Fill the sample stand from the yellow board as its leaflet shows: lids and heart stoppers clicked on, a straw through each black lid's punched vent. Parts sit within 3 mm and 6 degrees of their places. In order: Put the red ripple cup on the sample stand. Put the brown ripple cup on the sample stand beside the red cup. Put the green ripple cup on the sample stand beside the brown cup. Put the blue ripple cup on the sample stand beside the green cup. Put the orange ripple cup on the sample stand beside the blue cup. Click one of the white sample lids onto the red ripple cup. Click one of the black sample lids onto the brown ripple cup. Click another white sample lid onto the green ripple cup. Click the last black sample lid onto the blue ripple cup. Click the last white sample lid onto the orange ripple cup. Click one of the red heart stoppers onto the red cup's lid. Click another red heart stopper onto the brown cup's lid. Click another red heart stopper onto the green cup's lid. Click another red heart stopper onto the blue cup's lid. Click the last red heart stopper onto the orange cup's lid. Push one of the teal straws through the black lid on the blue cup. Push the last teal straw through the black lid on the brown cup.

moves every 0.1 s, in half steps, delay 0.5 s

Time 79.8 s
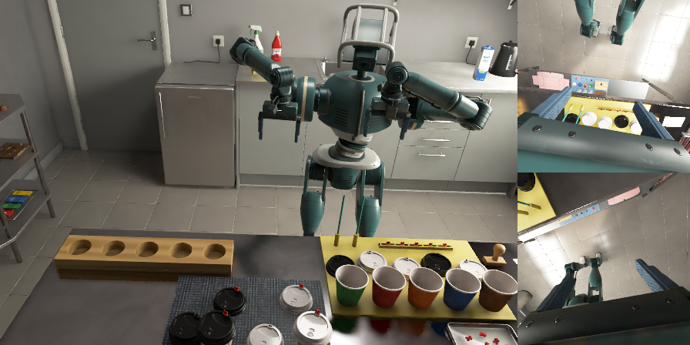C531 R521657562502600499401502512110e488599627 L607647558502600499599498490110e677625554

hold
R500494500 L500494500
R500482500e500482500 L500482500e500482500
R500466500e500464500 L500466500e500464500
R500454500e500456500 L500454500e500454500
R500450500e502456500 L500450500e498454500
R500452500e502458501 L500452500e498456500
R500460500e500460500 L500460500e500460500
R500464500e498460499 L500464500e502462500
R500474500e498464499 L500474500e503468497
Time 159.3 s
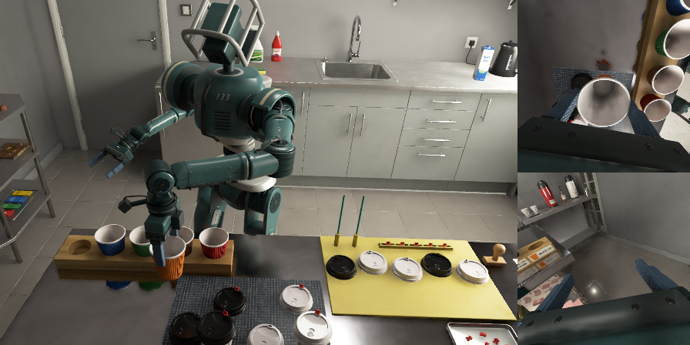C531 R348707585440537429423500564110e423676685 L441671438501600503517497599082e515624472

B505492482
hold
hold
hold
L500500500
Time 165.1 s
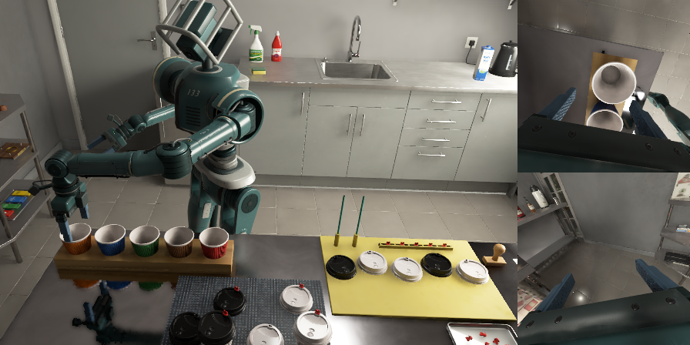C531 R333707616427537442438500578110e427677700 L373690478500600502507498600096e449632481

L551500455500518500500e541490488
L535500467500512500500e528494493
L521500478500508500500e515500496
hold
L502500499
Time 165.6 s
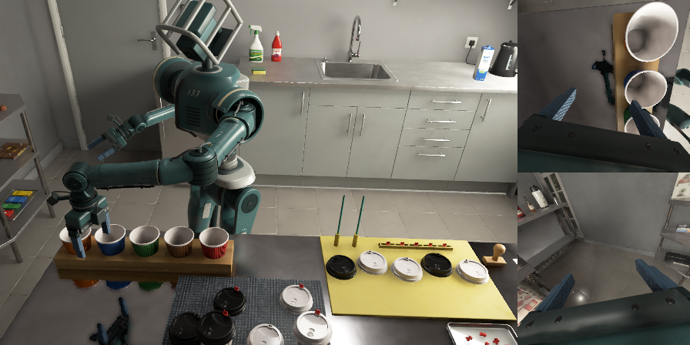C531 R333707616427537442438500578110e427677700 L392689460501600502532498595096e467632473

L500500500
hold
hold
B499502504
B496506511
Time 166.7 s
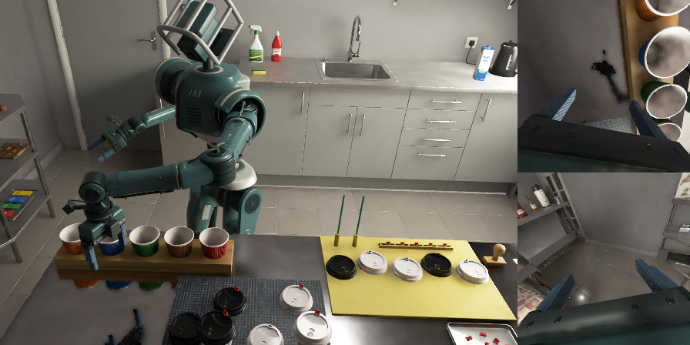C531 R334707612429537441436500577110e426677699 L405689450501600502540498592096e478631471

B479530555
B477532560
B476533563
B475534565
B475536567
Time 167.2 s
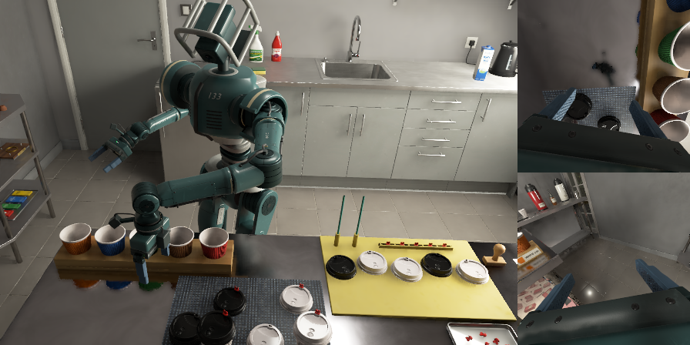C531 R347707589438537431425500567110e426677690 L442689439501600502526498597096e508631471

B474536568
B474536567
B475535565
B476534563
B477532561
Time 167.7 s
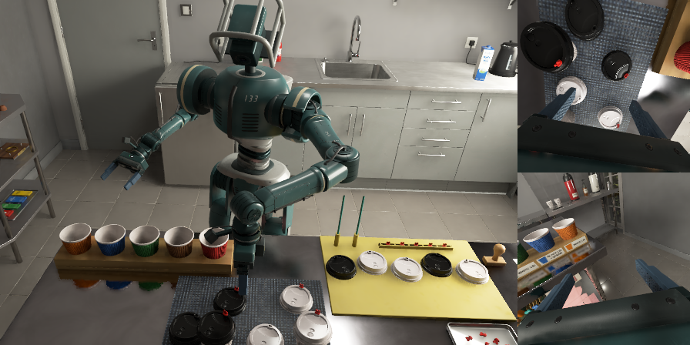C531 R375707557456537418412500547110e428677674 L502689433500600502503498600096e557631479

B478530557
B480528553
B483525547
B485522541
B487519535
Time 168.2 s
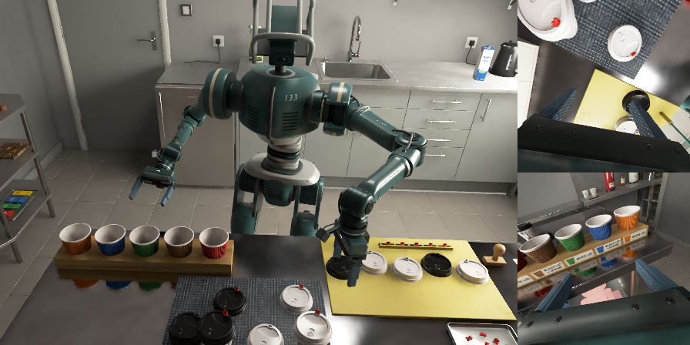C531 R412707531478537410403500524110e434677657 L566689443499600502477498597096e609631501

B490515528
B493511520
B496507513
hold
hold
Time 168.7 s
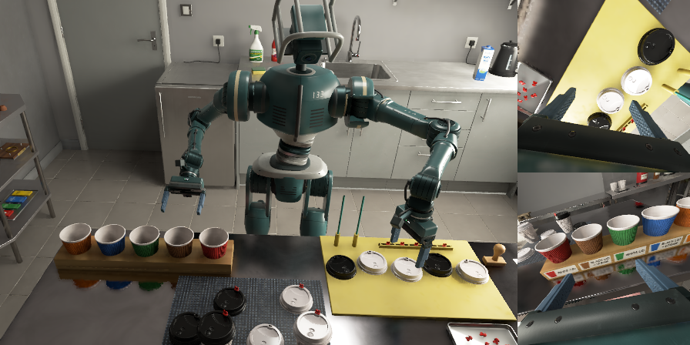C531 R442707518495537407400500505110e441677645 L610689460499600502460498592096e643631527

hold
hold
hold
L522500503500506500500
L548500507500514500500
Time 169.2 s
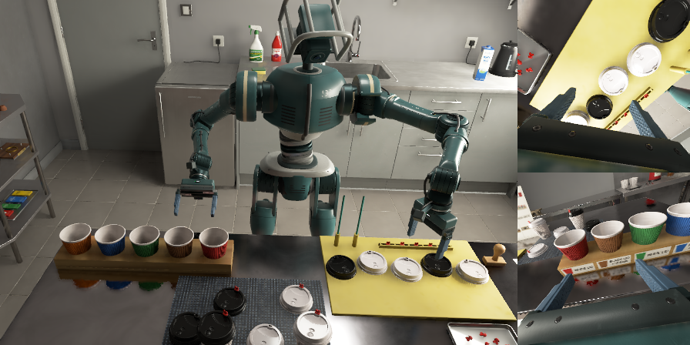C531 R452707516500537407400500500110e444677642 L622689467499600502455498589096e653631537

L573502513500520500500
L589502514500524500500
L599500515500528500500
L602498513500530500500
L601498515500528500500
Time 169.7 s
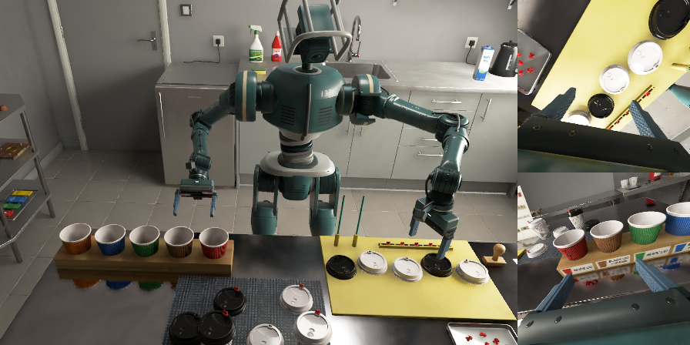C531 R451707516500537407400500500110e444677642 L625689467499600502458498591096e654631538

L599504517500526498500
L583520515500524498500
L563538511500518500500
L537556507500510500500
L518564502500506498500
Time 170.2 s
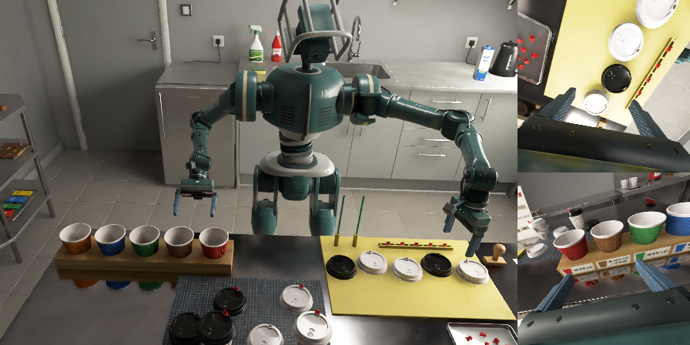C531 R452707516500537407400500500110e444677642 L650689471499600502482498598096e662631546

L504550499
L500530500500500500500
L498514500
hold
hold
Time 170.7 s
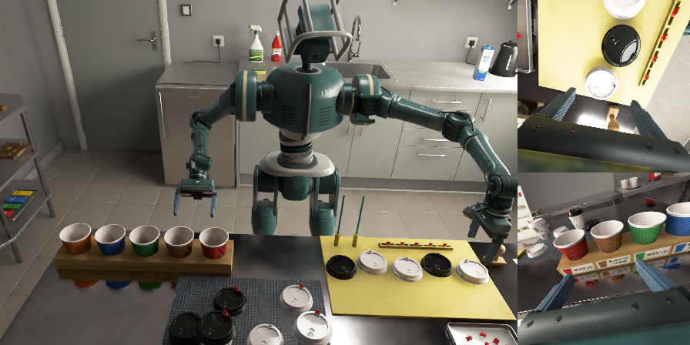C531 R452707516500537407400500500110e444677642 L667699474500600502498498600096e665635551

hold
hold
hold
hold
L502510499500494500500
L503522497500488500500
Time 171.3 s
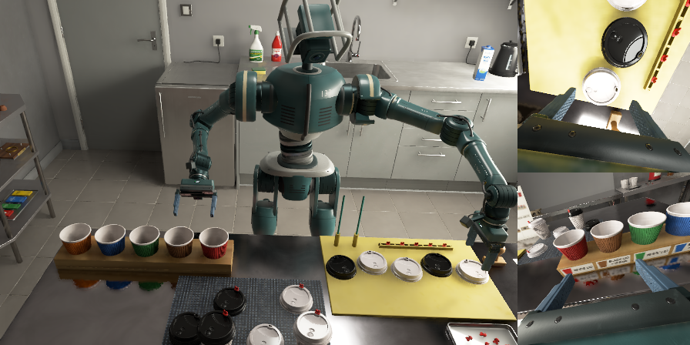C531 R452707516500537407400500500110e444677642 L668704474500600503499497600096e664637550

L501534496500484500500
L501538496500484500500
L501538496500486500500
L501536496500490500500
L502530499
L500520498
L500508500
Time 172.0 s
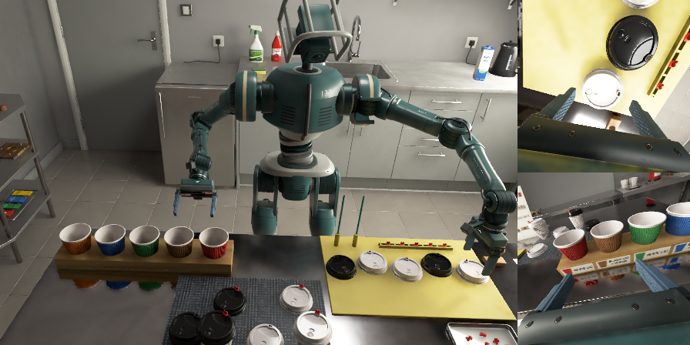C531 R452707516500537407400500500110e444677642 L668710473500600503490497599096e663639548

hold
hold
L500500500500500500477
hold
hold
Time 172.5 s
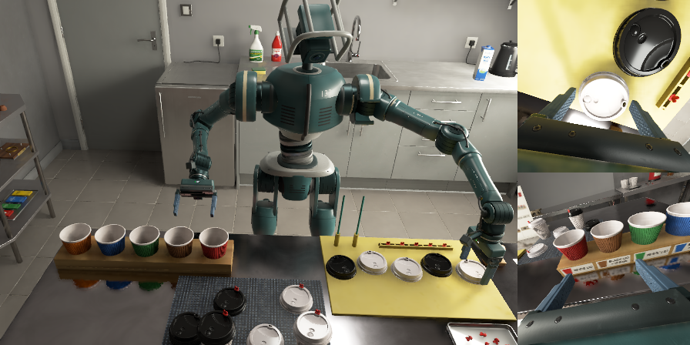C531 R452707516500537407400500500110e444677642 L668718473500600503484497599096e661643546

hold
hold
hold
hold
hold
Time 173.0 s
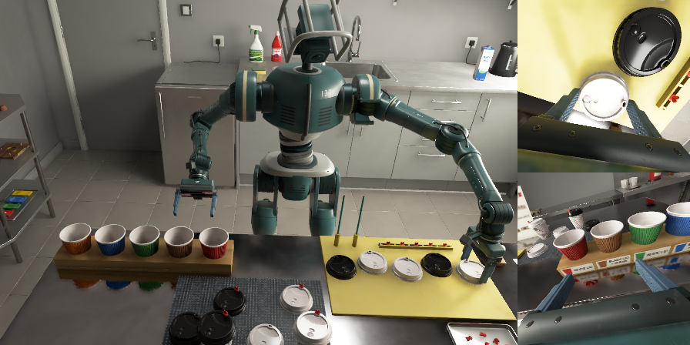C531 R452707516500537407400500500110e444677642 L668718473500600503484497599082e661643546

L500478500
L498452500
L492426500e514462509
L482412500
L465410500
L447416500500498500500
L426434501
L412454500
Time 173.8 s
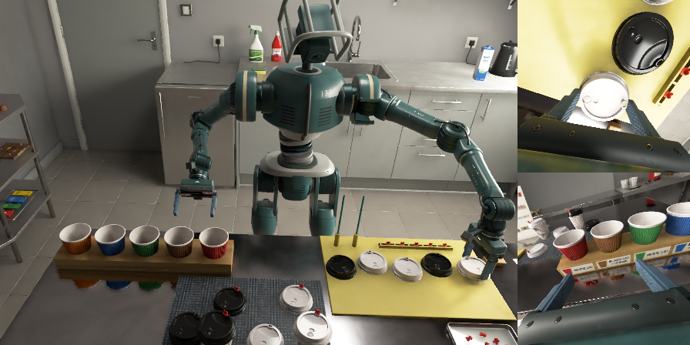C531 R452707516500537407400500500110e444677642 L668713473500600503484497599082e662641547

L402472498502498500500
L398486499
L398496499500498500500
L398502499e476496472
L397504501500498502500e472496469
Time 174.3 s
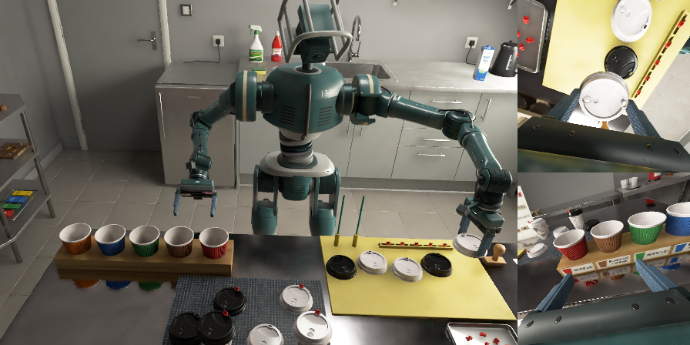C531 R452707516500537407400500500110e444677642 L656690473500600502483498599082e665632549

L399502501e467498466
L410502500500498500500e464498469
L426500499500498500500
L451498501
L471498501
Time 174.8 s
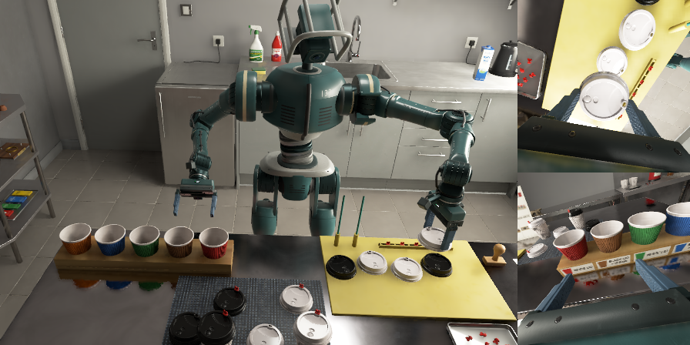C531 R452707516500537407400500500110e444677642 L629686472501600502481498598082e659630543

L487500501
hold
hold
L500500498
hold
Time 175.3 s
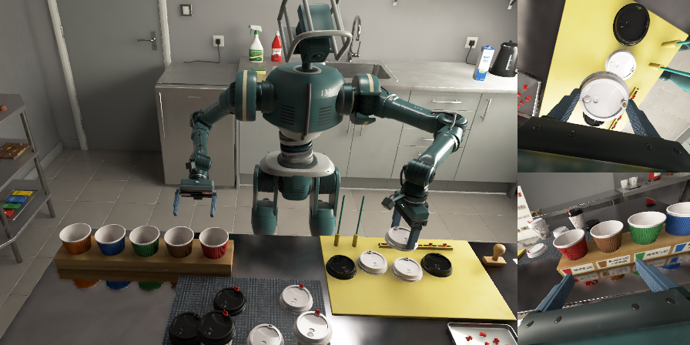C531 R452707516500537407400500500110e444677642 L607687473500600502480498598082e651630535

B500499499
B501496490
B502489475
B503482459
B503477446
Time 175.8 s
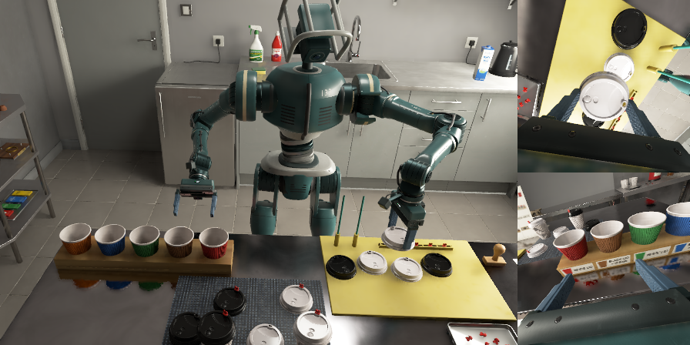C531 R452707516500537407400500500110e444676642 L605687472500600502480498598082e650630535

B503473437
B503472435
B504473438
B503477446
B502483459
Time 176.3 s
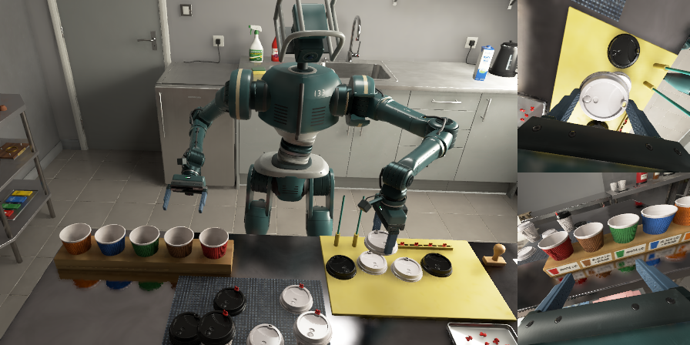C531 R438707524492537408400500509110e442677648 L587687467500600502489498599082e641630527

B501490475
hold
hold
R522498485500498500479 L481496506 B500500500
R543498469500494500500 L452490518
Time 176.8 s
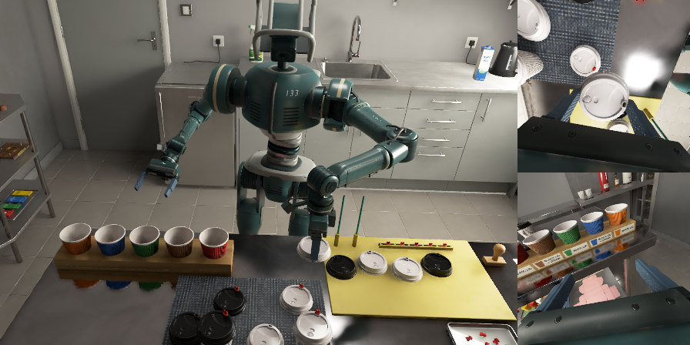C531 R407707549471537412405500531110e440676670 L539687460501600502511498599082e604630506

R561500454502490500500 L425486527500498498500
R578498442502488500500 L409484531
R587498437502488500500 L405482534500498500500
R587498435502486498500 L403480534500498502500
R587496437502486498500 L400482536500498502500
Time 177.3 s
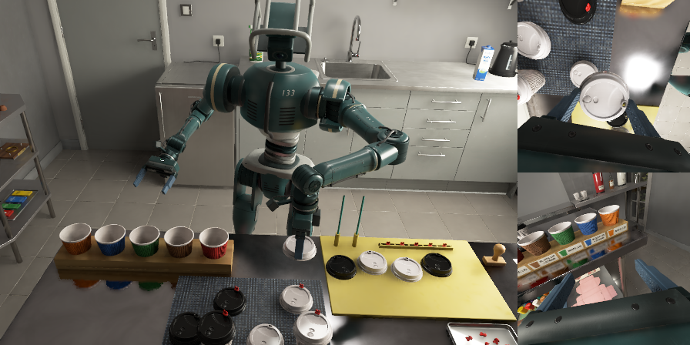C531 R407707551470537412406500533104e440678674 L530686461500600502514498599082e596630503

R587496437500486500500 L400484538500498500500
R589498435500486500500 L402484536500498500500
R589498435500486500500 L404482536500498502500
R589496437498486500500 L413486533500498502500
R589496437498486498500 L425492527498498500500
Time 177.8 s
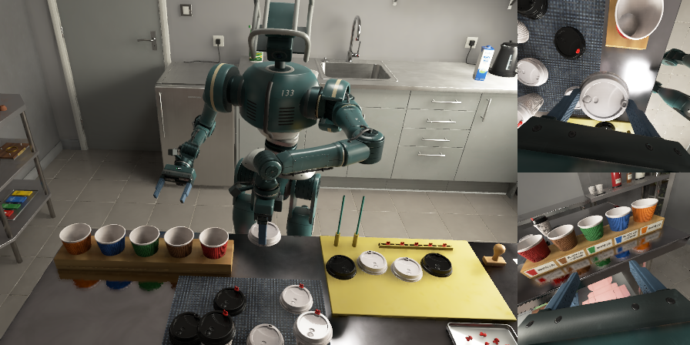C531 R429707535480539410402500522089e444691661 L505681470501600502512498599082e578628499

R587498437500486498500 L446512519
R583498437498486500500 L469532512
R569500439498490500500 L487538506
R549502444498492500500 L496530502
R523504459
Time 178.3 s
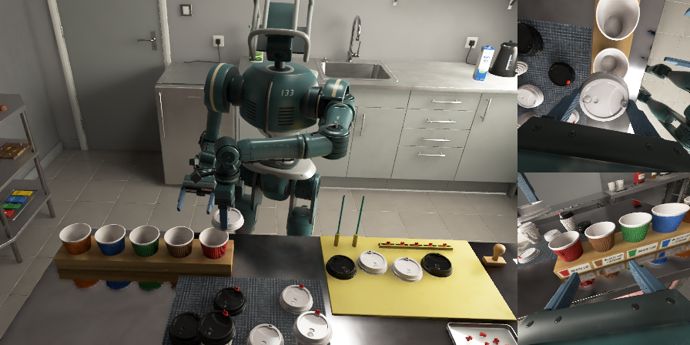C531 R453706517491538408400499510089e453703642 L479677480501600503510497599082e554626501

R507504473 L500504500
R500502486
hold
hold
hold
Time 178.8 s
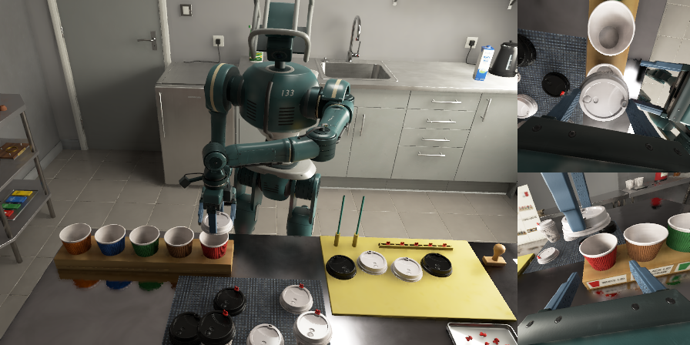C531 R472706501500536407400499500089e462708624 L473684482501600502510498599082e546629504

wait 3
R499508488 L496510500500498500500
R499516472 L492520501
R499520456 L490530499500498500500
R500522448 L490534499
R500516452 L492530501
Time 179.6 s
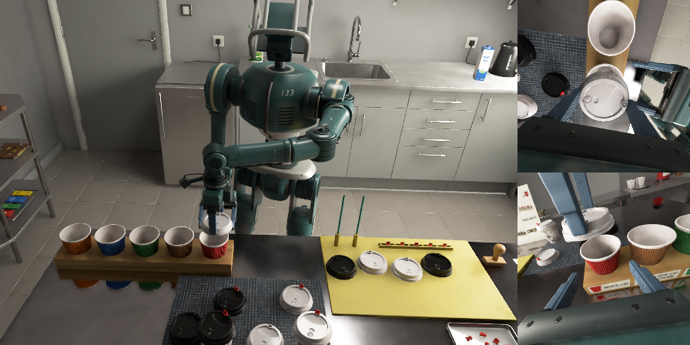C531 R472706498500536407400500500089e462708620 L473684482501600502510498599082e546630504

R499510460 L496524500
R499504472 L500518500
R500502482 L500512500
R501502492
hold
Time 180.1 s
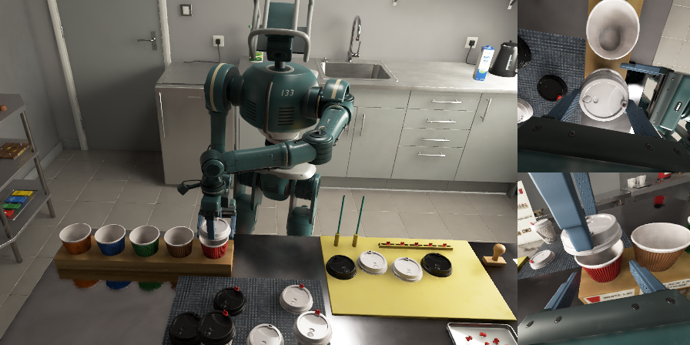C531 R472710489500536407400500500089e462708613 L471690482501600502509498600082e544633505

hold
L500504502
R498500500500500500491 L500510502
L500510500
L500506500
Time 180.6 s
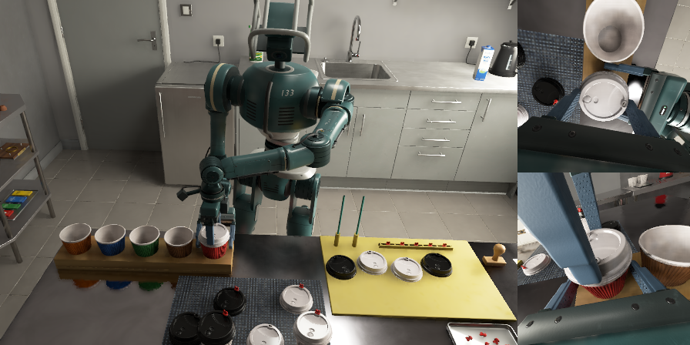C531 R472712482500536407400500500089e463707606 L471694482501600502509498600082e543635505

hold
R500500500500500500486 L500504500500498500500
hold
hold
hold
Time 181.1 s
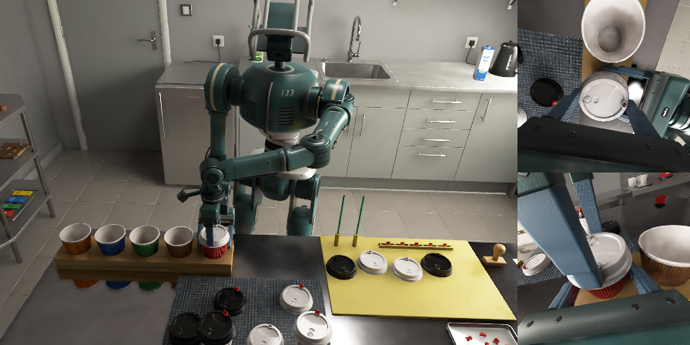C531 R471712482500536407400500500080e462707606 L471696482501600502509498600082e543636505

R500502500502500500490
R500502500500500500490 L500506498
R500502502500500500490
L500508498
L500510498
